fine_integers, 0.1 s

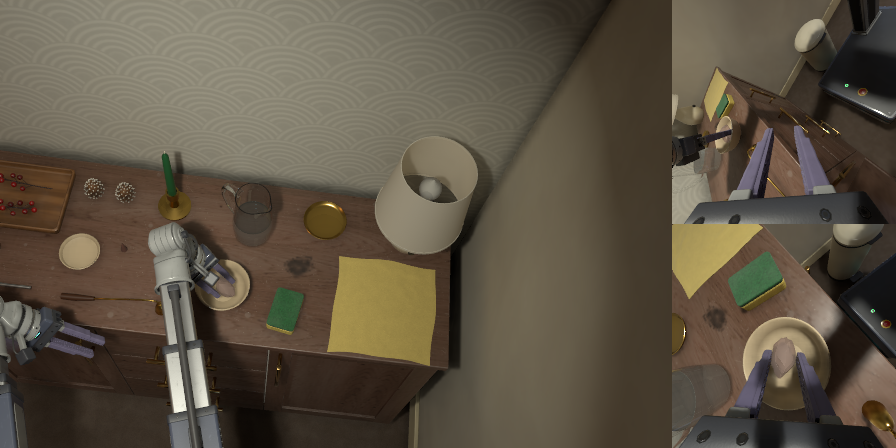R 630 -82 48, 0 -43 -90, -72 62 -30, 35. L 444 156 99, 0 -72 -69, -58 56 -59, 29. Camera 41 -225 1599, 45 -6 -89, 9 -99 11
63004,-8160,4817,11406,-26720,6034,3506,44408,15646,9874,8117,-25630,10981,2912

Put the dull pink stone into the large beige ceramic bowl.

63006,-8170,3787,11712,-27482,4464,2510,44403,15644,9868,8120,-25632,10982,2913
